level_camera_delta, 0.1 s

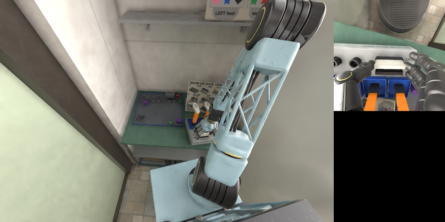R 293 831 459, -3 100 -1, -99 -3 -13, 75, tips 0 -49 175, 30 61 178, 0 49 179, -30 60 178. Base. Camera 952, 0 77 64, 100 0 0

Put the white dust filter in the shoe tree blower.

R500506500500500500485t500509499i500500500m500485499r500500500 B500500500
